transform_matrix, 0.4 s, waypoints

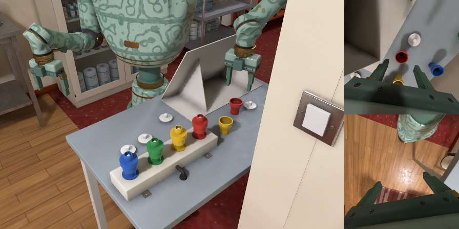R 331 -250 84, 0 0 -100, 0 100 0, 110. L 126 410 124, 1 0 -100, 20 98 0, 67. Base. Camera 1072 511 675, -75 -28 -60, -35 94 -1
right matrix: -1.000 0.000 0.000 0.331 0.000 1.000 0.000 -0.250 0.000 0.000 -1.000 0.084; gripper: 0.110
left matrix: -0.980 0.198 0.007 0.126 0.198 0.980 -0.002 0.410 -0.007 0.000 -1.000 0.124; gripper: 0.067
base: 0.000 0.000 0.000

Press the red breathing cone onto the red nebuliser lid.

right matrix: -1.000 0.000 0.000 0.332 0.000 1.000 0.000 -0.249 0.000 0.000 -1.000 0.084
left matrix: -0.980 0.197 0.006 0.126 0.197 0.980 0.000 0.411 -0.005 0.001 -1.000 0.115
base: 0.000 0.000 -0.001
